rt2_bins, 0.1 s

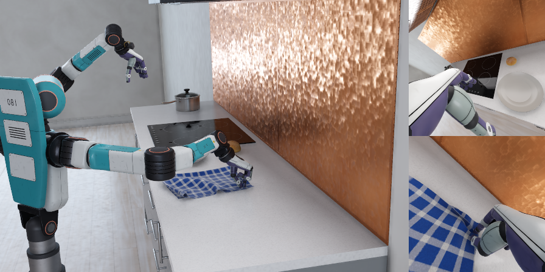R 502 -604 924, 0 0 -100, 73 -68 1, 0, tips 16 41 120, 17 55 121, 7 33 71, -8 29 65, -17 31 58. L 560 -53 1315, 0 0 -100, -100 0 0, 93, tips 15 10 122, 21 -103 119, 4 -105 123, -13 -106 119, -28 -102 98. Camera -1073 -1523 1615, 80 55 -26, 56 -83 -5

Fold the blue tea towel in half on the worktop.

0 128 128 128 128 128 128 255 128 128 128 128 128 128 128 128 128 128 128 128 128 128 128 128 128 128 128 128 128 0 128 128 128 128 128 128 128 128 128 128 128 128 128 128 128
